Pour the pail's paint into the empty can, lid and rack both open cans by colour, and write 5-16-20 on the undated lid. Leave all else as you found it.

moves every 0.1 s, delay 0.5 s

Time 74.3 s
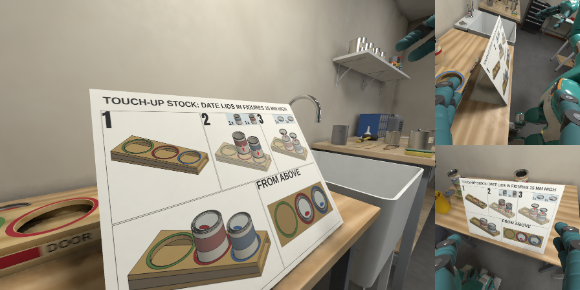C510 R561472300433562540558510581126t500425646i512574647m488574647e644491252 L445474276575553538557476421126t500575645i512426647m488426647e385495203 E468510

E512503
E538508
L500499500 E571514
E603521
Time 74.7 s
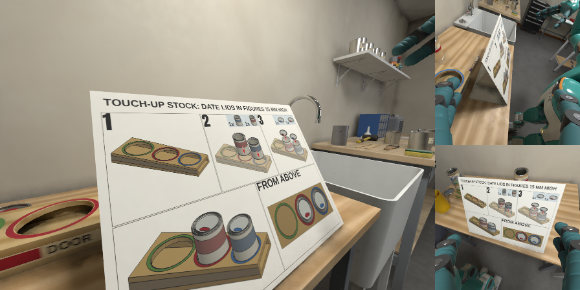C510 R561472300433563540558510581126t500425646i512574647m488574647e644490253 L445474276575553538557475422126t500575645i512426647m488426647e384495203 E468510

E626525
E638528
E637528
E622525
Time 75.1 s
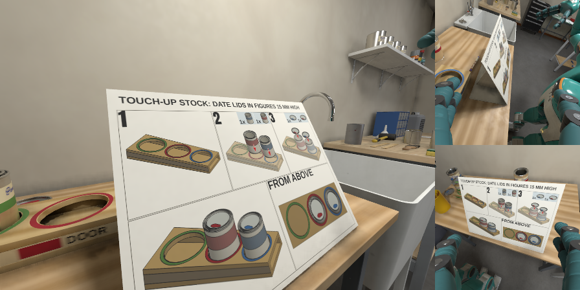C511 R567471295437563546565510575126t500425646i512574647m488574647e646489240 L449474281579553531550475417126t500575645i512426647m488426647e382494213 E473511

E595519
E560512
hold
hold
